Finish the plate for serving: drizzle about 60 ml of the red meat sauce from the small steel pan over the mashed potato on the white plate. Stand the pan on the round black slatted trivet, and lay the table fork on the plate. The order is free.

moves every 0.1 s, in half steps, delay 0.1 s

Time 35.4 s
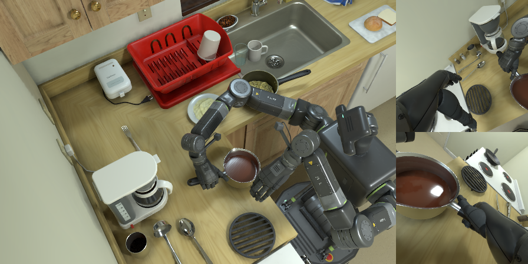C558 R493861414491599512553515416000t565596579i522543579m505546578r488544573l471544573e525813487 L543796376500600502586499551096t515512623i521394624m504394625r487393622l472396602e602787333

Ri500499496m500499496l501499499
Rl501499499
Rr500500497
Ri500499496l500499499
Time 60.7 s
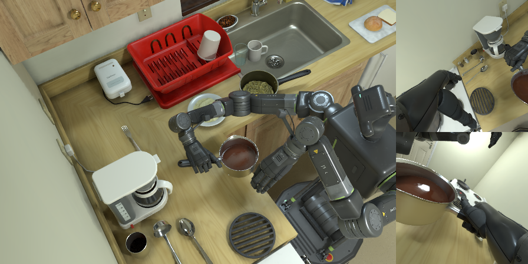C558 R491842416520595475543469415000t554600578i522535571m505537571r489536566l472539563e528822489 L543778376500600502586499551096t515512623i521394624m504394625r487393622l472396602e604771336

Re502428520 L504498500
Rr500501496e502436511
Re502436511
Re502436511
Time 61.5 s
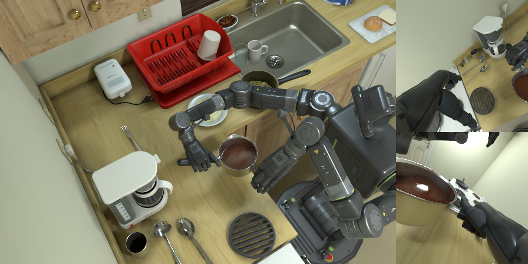C558 R491843416521594475542468415000t554600578i522535571m505537571r489536566l472539563e528814491 L543779376500600502586499551096t515512623i521394624m504394625r487393622l472396602e604772336

hold
hold
R503492501
R501492506502502492500
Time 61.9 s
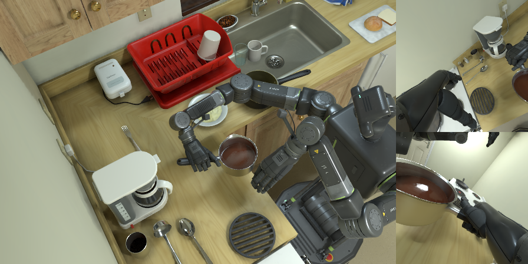C558 R491842417520594474541468415000t554600578i522534571m505537571r489535566l472539563e528813492 L543778376500600502586499551096t515512623i521394624m504394625r487393622l472396602e604772336

R499492510502504492500
R497492515501506495500
R494492517501506495500
R493492520503508494500
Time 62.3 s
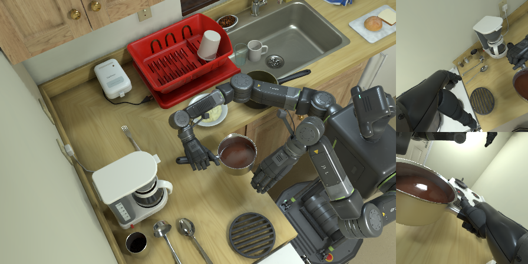C558 R489842419520594473539467414000t554600578i522534571m505537571r489535566l472539563e529813494 L543778376500600502586499551096t515512623i521394624m504394625r487393622l472396602e604772336

R491494521503508494500
R490494527501510495500
R487494530501510495500
R488492535501512495500
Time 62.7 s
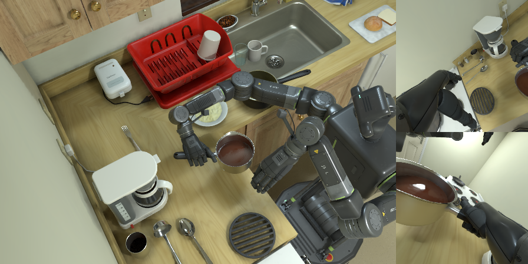C558 R487842424518594472533467411000t554600578i522534571m505537571r489535566l472539563e530813497 L543778376500600502586499551096t515512623i521394624m504394625r487393622l472396602e604772336

R489490536502514492500e511494519
R488490539500514493500e513494523
R487490537501514495500e512496521
R485492538501514495500e511502519
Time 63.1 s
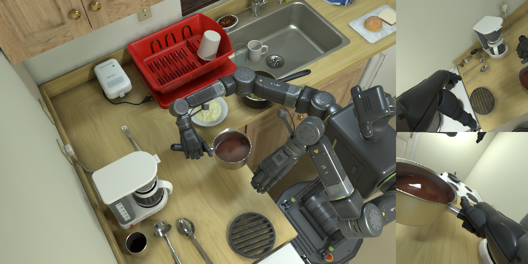C558 R483842432515594470524467409000t554600578i522534571m505537571r489535566l472539563e532813503 L543778376500600502586499551096t515512623i521394624m504394625r487393622l472396602e604772336

R484492541500514493500i500501495e512502521 Le497494499
R485492546500516493500e514500520
R486492547499516494500e515498522
R485498550500516493500e515506522
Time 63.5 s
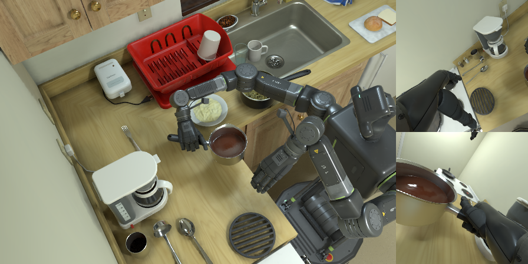C558 R480842440512594469514467407000t554600578i522534570m505537571r489535566l472539563e535813509 L543778376500600502586499551096t515512623i521394624m504394625r487393622l472396602e604772336

R481488548499516494500l500500498e515500522 Le501490502
R482492549499518494500e515502519
R485490550497518495500e517498522 Le499490498
R486498552499518494500e515506522
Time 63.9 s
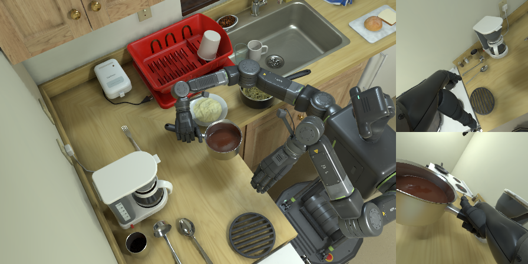C558 R475842450507594466503466406000t554600578i522534570m505537571r489535566l472539563e539814514 L543778376500600502586499551096t515512623i521394624m504394625r487393622l472396602e605772336

R482488549498518497500r500502495e516498521 Le498492501
R485498550497516495500m500502494e515506514
R483486551494518497500e516498516
R487496554497518495500e515504514
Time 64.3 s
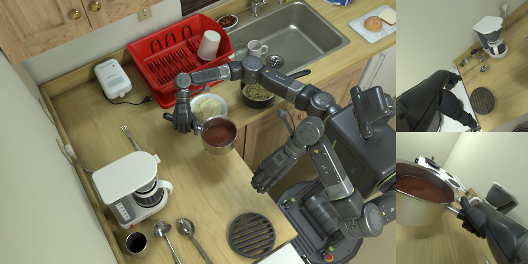C558 R472842459502593464493464407000t554600578i522534570m505537571r489535565l472539563e541813518 L543778376500600501586500551096t515512623i521394624m504394625r487393622l472396602e605771336

R486486552496518498500e518498515
R487490549496516498500e514500513
R486488547494518497500e512502514 Le498498501
R486488547494518497500e512504509
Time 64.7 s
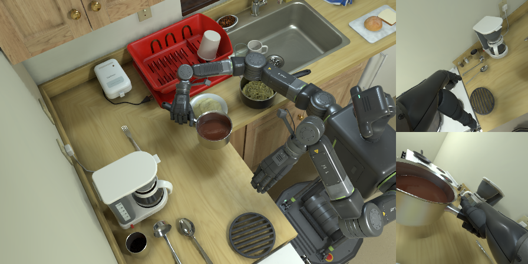C558 R467842471495592462481462410000t554600578i522534570m505537571r489535565l472539563e545814523 L543779376500600502586499551096t515512623i521394624m504394625r487393622l472396602e604773336

R485486546492516498500e512498509
R488496548495516499500e510502510 Le495504503
R487488546493516500500i500501495
R489486545493514500500
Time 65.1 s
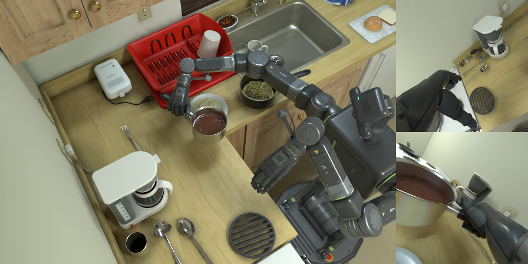C558 R463841481487591460471458414000t554600578i522534570m505537571r489535565l472539563e548814526 L543778376500600502586499551096t515512623i521394624m504394625r487393622l472396602e605771336

R492494546496514500500
R490488543494514501500
R490488543491514501500i500501495
R491490540491514501500
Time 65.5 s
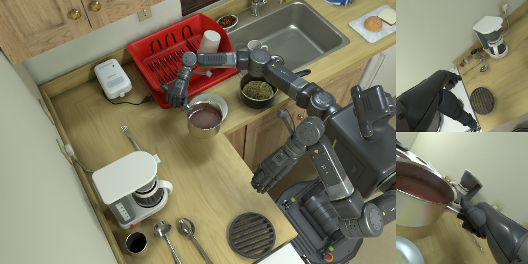C558 R460841490479589459465454418000t554600578i522534569m505537571r489535565l472539563e550815528 L543778376500600502586499551096t515512623i521394624m504394625r487393622l472396602e605772336

R491490537492512502500
R492490534492512502500m500502494
R492488534492510502500
R493488532492510502500i500501495
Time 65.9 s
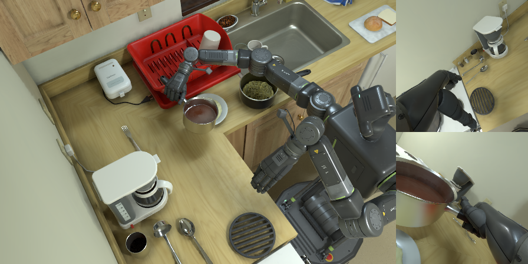C558 R457841498471586458460449424000t554600578i522534569m505536571r489535565l472539563e552815529 L543778376500600502586499551096t515512623i521394624m504394625r487393622l472396602e605772336

R494490529492510502500
R493490527492508502500
R493490527493508504500m500502494
R494490522494506501500
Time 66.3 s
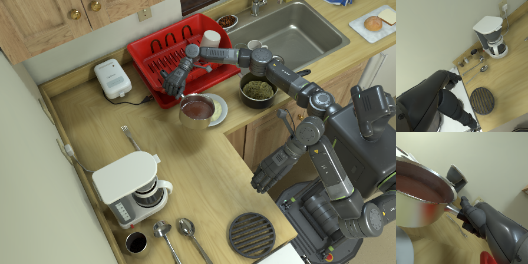C558 R454840504464583457459444428000t554600578i522533569m505536570r489535565l472539563e552816529 L543778376500600501586499551096t515512623i521394624m504394625r487393622l472396602e605772336

R494488522494506501500i500501495r500502496
R497486518494504501500
R497490515494504501500m500502494
R500490512493504500500i500501495
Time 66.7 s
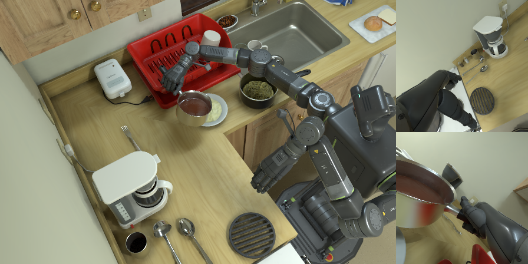C558 R451839508459581457459442430000t554600578i522533568m505536570r489535565l472539563e551816528 L543778376500600502586499551096t515512623i521394624m504394625r487393622l472396602e605772336

R501490509493504500500
R501488509
R502488508
R504490502495500496500
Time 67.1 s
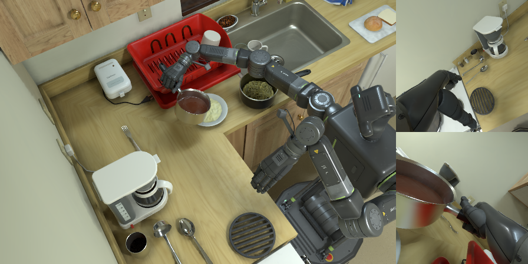C558 R450839511455578457459439432000t554600578i522532567m505536570r489535565l472539563e549816527 L543778376500600501586499551096t515512623i521394624m504394625r487393622l472396602e605772336

R504490500
R506492499
R506492499495500496500m500502494
R508492498
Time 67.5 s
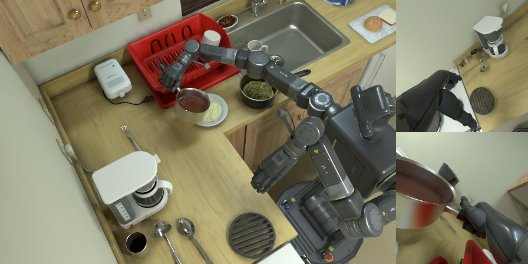C558 R449839511455578456460439432000t554600578i522532567m505536570r489535565l472539563e549816526 L543778376500600502586499551096t515512623i521394624m504394625r487393622l472396602e605772336

hold
hold
hold
hold
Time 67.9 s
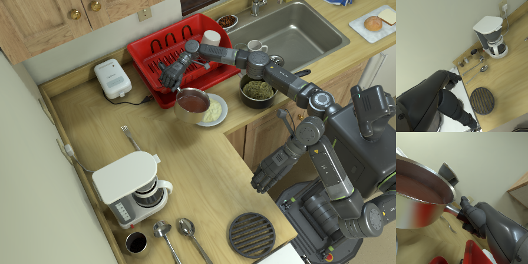C558 R449839511455578456460438432000t554600578i522532567m505535570r489535565l472539563e549817526 L543778376500600502586499551096t515512623i521394624m504394625r487393622l472396602e605772336

hold
R510492497
hold
R510490497
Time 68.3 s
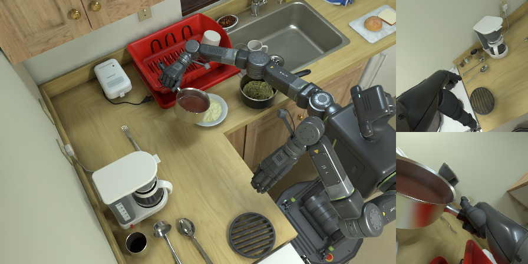C558 R449839511455578456460438432000t554600578i522532567m505535570r489535565l472539563e549817527 L543778376500600502586499551096t515512623i521394624m504394625r487393622l472396602e605772336

hold
hold
hold
hold
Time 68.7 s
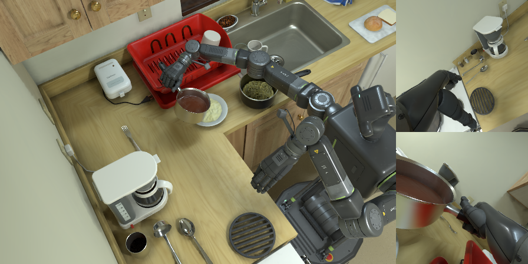C558 R449838511455578456460438432000t554600578i522532567m505535570r489535565l472539563e549816527 L543778376500600502586499551096t515512623i521394624m504394625r487393622l472396602e605772336

hold
hold
hold
hold
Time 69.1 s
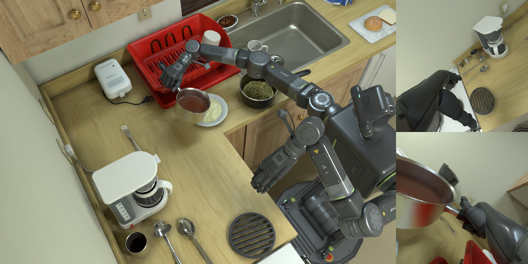C558 R449838511455578456460438432000t554600578i522532567m505535570r489535565l472539563e549816527 L543778376500600502586499551096t515512623i521394624m504394625r487393622l472396602e605772336

hold
hold
hold
hold
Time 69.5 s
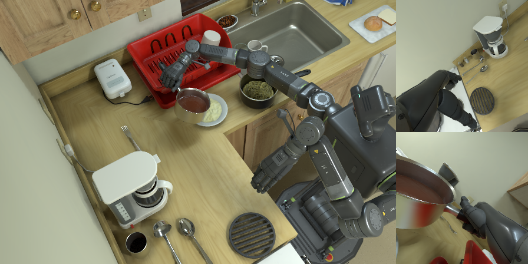C558 R449838511455578456460438432000t554600578i522532567m505535570r489535565l472539563e549816527 L543778376500600502586499551096t515512623i521394624m504394625r487393622l472396602e605772336

hold
hold
hold
hold
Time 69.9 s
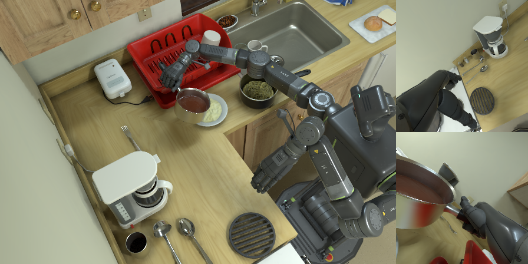C558 R449838511455578456460438432000t554600578i522532567m505535570r489535565l472539563e549816527 L543778376500600502586499551096t515512623i521394624m504394625r487393622l472396602e605772336

hold
hold
hold
hold
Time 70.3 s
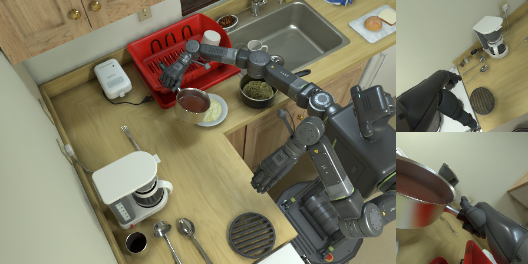C558 R449838511455578456460438432000t554600578i522532567m505535570r489535565l472539563e549816527 L543778376500600502586499551096t515512623i521394624m504394625r487393622l472396602e605772336

hold
hold
hold
hold
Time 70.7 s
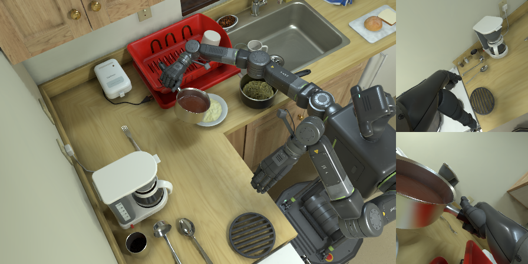C558 R449838511455578456460438432000t554600578i522532567m505535570r489535565l472539563e549816527 L543778376500600502586499551096t515512623i521394624m504394625r487393622l472396602e605772336

hold
hold
hold
hold
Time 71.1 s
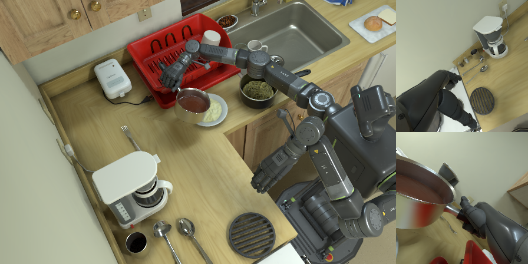C558 R449838511455578456460438432000t554600578i522532567m505535570r489535565l472539563e549816527 L543778376500600502586499551096t515512623i521394624m504394625r487393622l472396602e605772336

hold
hold
hold
hold
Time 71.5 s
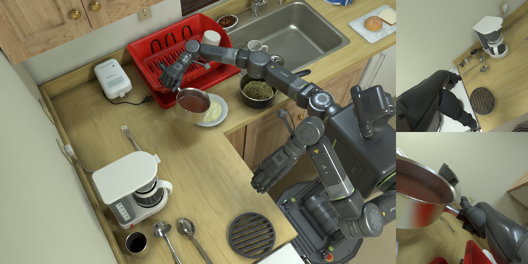C558 R449838511455578456460438432000t554600578i522532567m505535570r489535565l472539563e549816527 L543778376500600502586499551096t515512623i521394624m504394625r487393622l472396602e605772336

hold
hold
hold
hold
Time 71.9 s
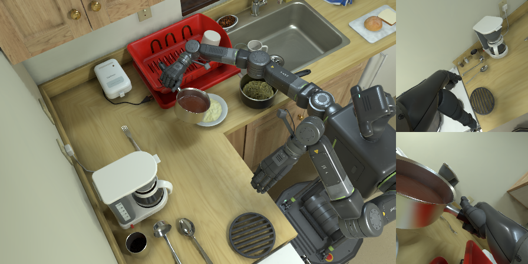C558 R449838511455578456460438432000t554600578i522532567m505535570r489535565l472539563e549816527 L543778376500600502586499551096t515512623i521394624m504394625r487393622l472396602e605772336

hold
hold
hold
hold
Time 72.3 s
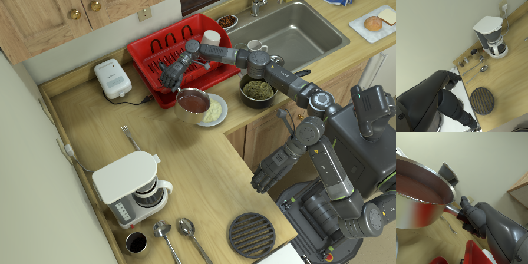C558 R449838511455578456460438432000t554600578i522532567m505535570r489535565l472539563e549816527 L543778376500600502586499551096t515512623i521394624m504394625r487393622l472396602e605772336

hold
hold
R507492496
R507492496495500496500
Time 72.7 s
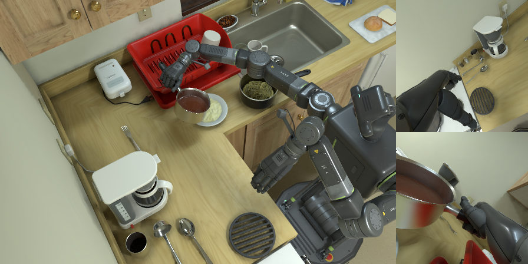C558 R449838511455578456460438432000t554600578i522532567m505535570r489535565l472539563e549816527 L543778376500600502586499551096t515512623i521394624m504394625r487393622l472396602e605772336

hold
R510490497495502499500
hold
R509490495495500499500
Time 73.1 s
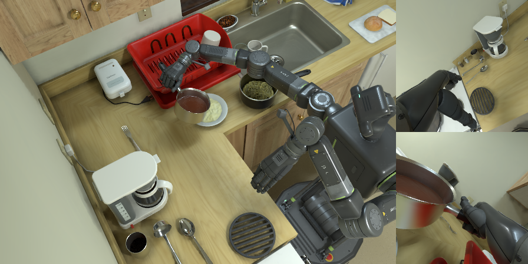C558 R449838511454577456460438433000t554600578i522532567m505535569r489535565l472539563e550817528 L543778376500600502586499551096t515512623i521394624m504394625r487393622l472396602e605772336

R506490494493500500500e501512497
R506490494e503510501
R507490496493502500500e504510502 Le498496504
R507484496
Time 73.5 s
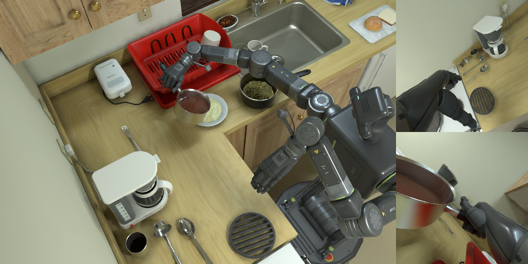C558 R449838510451575455462436434000t554600578i522532567m505535570r489535565l472539563e552818530 L543779376500600502586499551096t515512623i521394624m504394625r487393622l472396602e605773337

R510492497493502500500
R509498495495500499500
R504486495493500500500
R504488495493500500500
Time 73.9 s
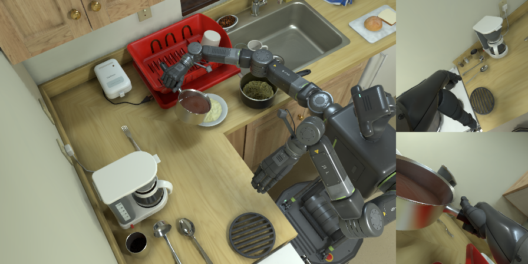C558 R449837510448572454464433435000t554600578i522531567m505535569r489535565l472539563e553818530 L543778376500600501586499551096t515512623i521394624m504394625r487393622l472396602e605772336

R507490496493502500500
R510490497493502500500
R510488497
R510488497495500499500
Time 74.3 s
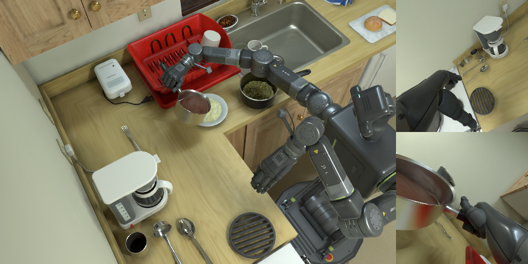C558 R449837509446570453466431437000t554600578i522531567m505535569r489535565l472539563e554819531 L543778376500600502586499551096t515512623i521394624m504394625r487393622l472396602e605772336

hold
R507492496495502499500m500502494
hold
R507492496
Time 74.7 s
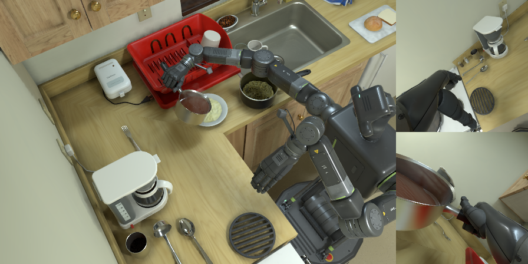C558 R449836508444568453467429438000t554600578i522531566m505535569r489535565l472539563e555820532 L543778376500600502586499551096t515512623i521394624m504394625r487393622l472396602e605772336

hold
hold
hold
hold
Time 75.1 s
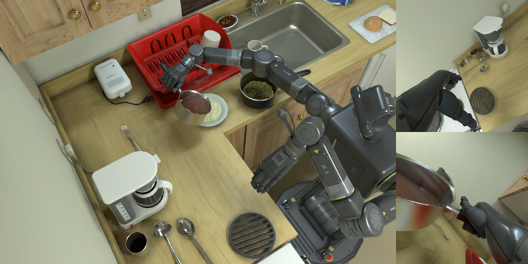C558 R449836508443568453467429438000t554600578i522531566m505535569r489535565l472539563e555820532 L543778376500600502586499551096t515512623i521394624m504394625r487393622l472396602e605772336

hold
hold
Rm500502494
hold
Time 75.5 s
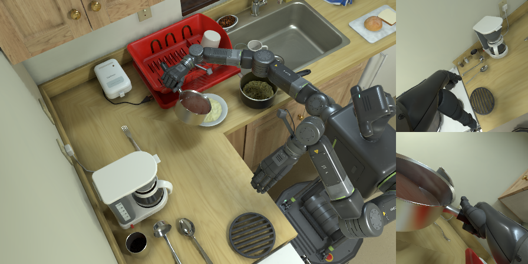C558 R449836508443568453467429438000t554600578i522531566m505535569r489535565l472539563e555820532 L543778376500600502586499551096t515512623i521394624m504394625r487393622l472396602e605772336

hold
hold
hold
hold
